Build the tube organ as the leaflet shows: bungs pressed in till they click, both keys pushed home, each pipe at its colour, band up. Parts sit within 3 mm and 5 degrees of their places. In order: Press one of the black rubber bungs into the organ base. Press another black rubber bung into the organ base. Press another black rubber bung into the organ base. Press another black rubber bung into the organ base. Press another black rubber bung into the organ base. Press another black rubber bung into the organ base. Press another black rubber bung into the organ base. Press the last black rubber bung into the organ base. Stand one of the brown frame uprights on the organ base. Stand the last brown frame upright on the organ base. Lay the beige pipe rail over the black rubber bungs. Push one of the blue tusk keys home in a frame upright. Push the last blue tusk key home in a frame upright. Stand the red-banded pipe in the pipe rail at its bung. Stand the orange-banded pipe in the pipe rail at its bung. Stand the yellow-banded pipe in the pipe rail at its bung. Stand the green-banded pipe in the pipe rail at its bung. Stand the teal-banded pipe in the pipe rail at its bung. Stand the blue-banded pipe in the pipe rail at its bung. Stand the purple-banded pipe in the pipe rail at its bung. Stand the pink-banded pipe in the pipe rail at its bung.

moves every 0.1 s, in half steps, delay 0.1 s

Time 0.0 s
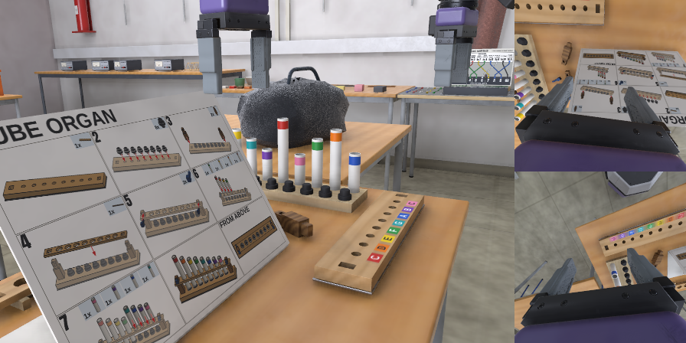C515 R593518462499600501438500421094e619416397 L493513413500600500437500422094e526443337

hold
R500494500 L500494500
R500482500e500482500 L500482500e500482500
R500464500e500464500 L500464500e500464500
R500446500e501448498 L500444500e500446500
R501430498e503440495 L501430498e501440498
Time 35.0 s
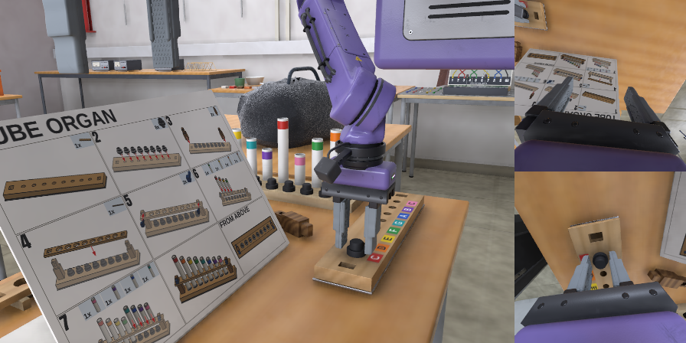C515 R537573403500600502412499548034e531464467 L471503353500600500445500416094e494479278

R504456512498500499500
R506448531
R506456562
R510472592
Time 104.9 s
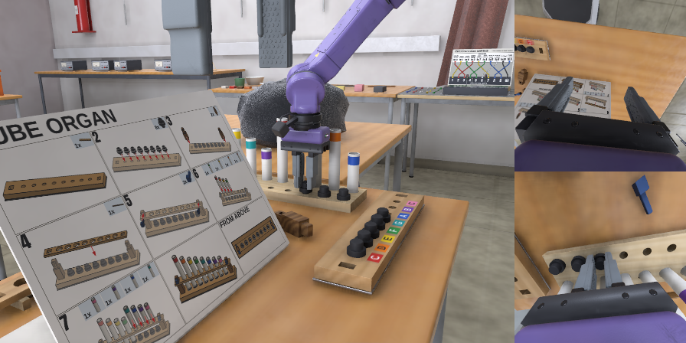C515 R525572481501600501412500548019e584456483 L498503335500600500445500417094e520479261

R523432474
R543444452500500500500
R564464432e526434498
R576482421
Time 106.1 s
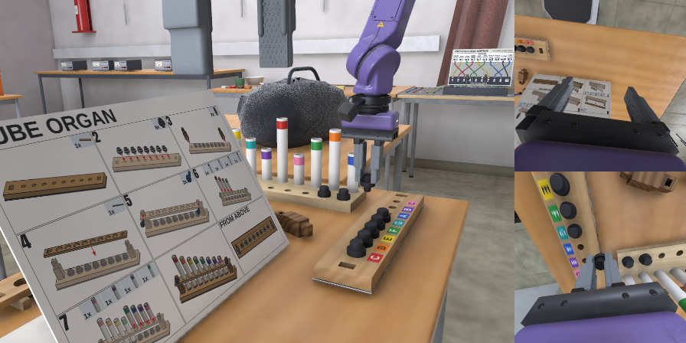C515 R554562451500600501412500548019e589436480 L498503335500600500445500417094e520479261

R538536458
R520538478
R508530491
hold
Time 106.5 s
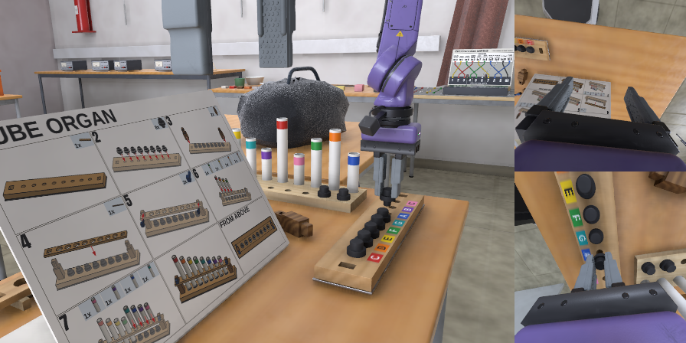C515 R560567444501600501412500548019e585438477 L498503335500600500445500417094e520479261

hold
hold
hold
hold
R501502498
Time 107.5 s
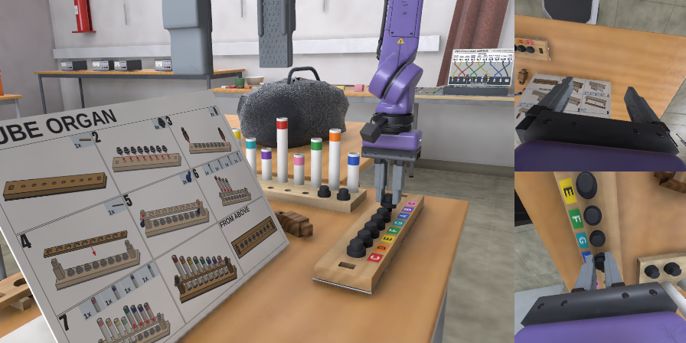C515 R560569444500600501412500548019e583441478 L498503335500600500445500417094e520479261

R499508497
hold
hold
R500500500
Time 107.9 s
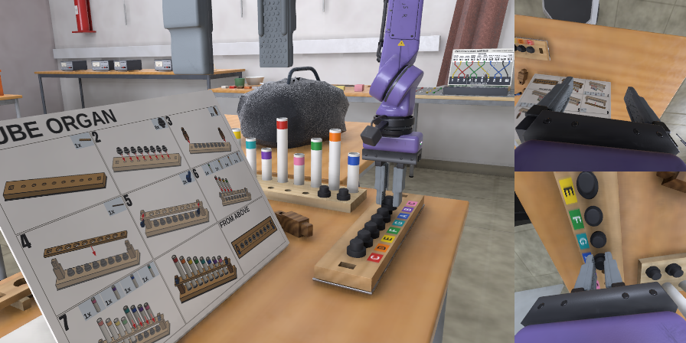C515 R560570443501600501412500548019e582441477 L498503335500600500445500417094e520479261

hold
hold
hold
hold
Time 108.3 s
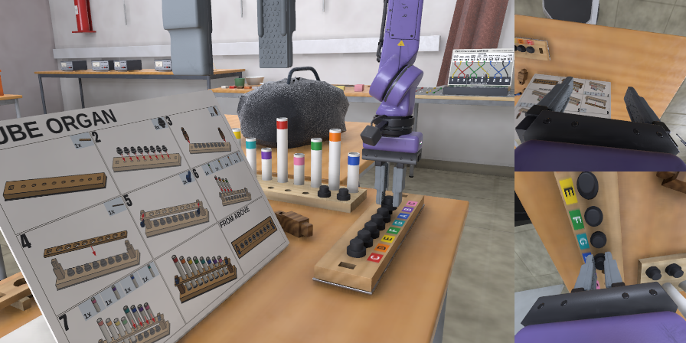C515 R560570443501600501412500548019e583441477 L498503335500600500445500417094e520479261

hold
hold
R500504500
hold
hold
R500506500
hold
R500504500
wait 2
R499506502
hold
R502504504
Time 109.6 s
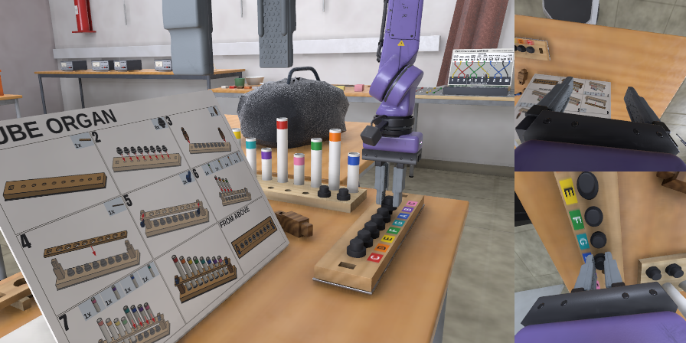C515 R560570443501600501412500548019e583441477 L498503335500600500445500417094e520479261

R503504502
R503504499
R501506498
hold
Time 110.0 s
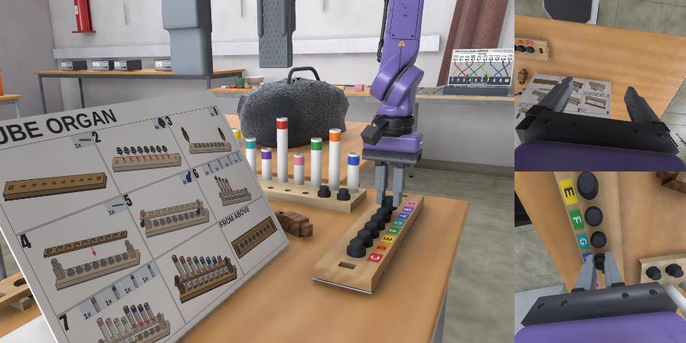C515 R560570443500600501412500548019e583441478 L498503335500600500445500417094e520479261

hold
hold
R498504499
hold
R497504498
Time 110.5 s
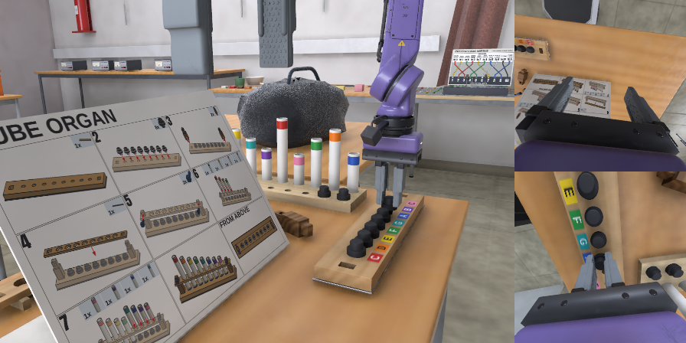C515 R560570443500600501412500548019e582441477 L498503335500600500445500417094e520479261

R497506501
R496504502
R497504505
hold
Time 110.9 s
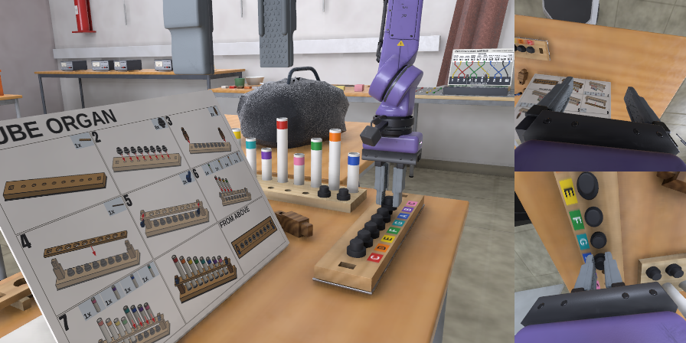C515 R560570443501600501412500548019e582441477 L498503335500600500445500417094e520479261

hold
R498506506
R500506507
R502504508
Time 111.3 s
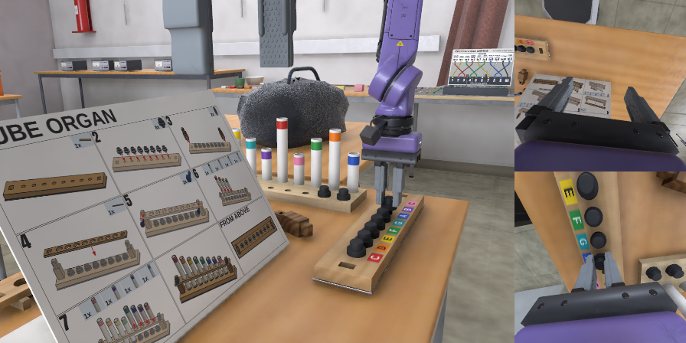C515 R560570443501600500412501548019e583441478 L498503335500600500445500417094e520479261

hold
R504506505
R505506506
R505506503
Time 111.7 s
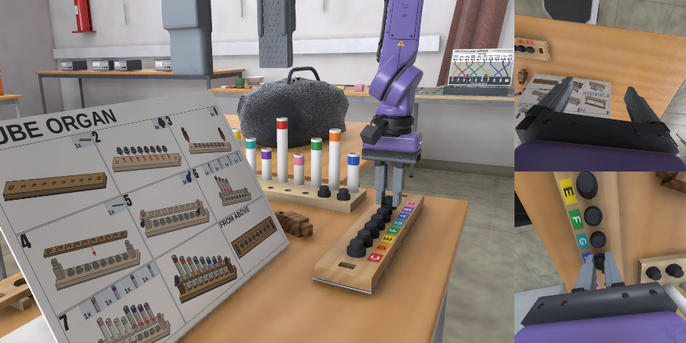C515 R560570443500600500412500548019e583441478 L498503335500600500445500417094e520479261

R506506502
R506506499
R507506497
R506506495
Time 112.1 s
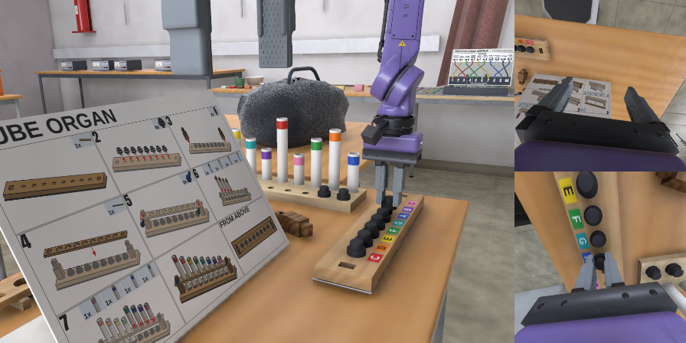C515 R560570444500600501412499548019e583441478 L498503335500600500445500417094e520479261

hold
R505504493
R504506491
R502506489
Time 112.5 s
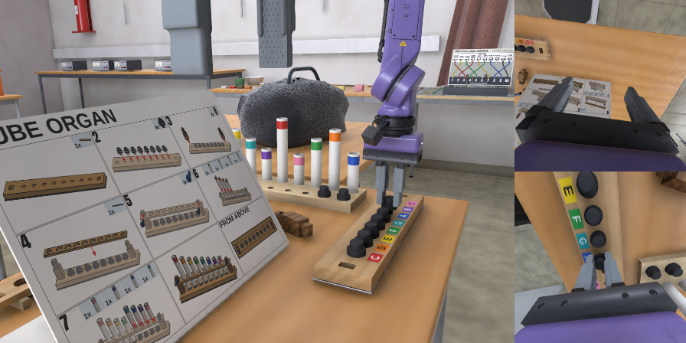C515 R561570443500600502412499548019e583441478 L498503335500600500445500417094e520479261

R500504490
hold
R497506493
R495506497
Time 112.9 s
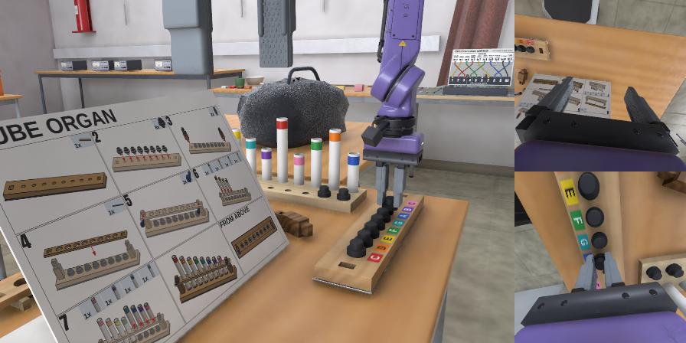C515 R561570443500600502412499548019e582442477 L498503335500600500445500417094e520479261

R496504499
R493504500
R492504502
R489504505
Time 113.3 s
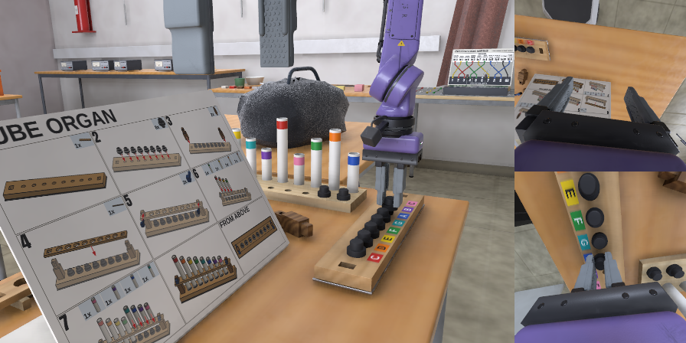C515 R560570443501600501412500548019e582442477 L498503335500600500445500417094e520479261

R490504508
hold
R493504510
R495506511
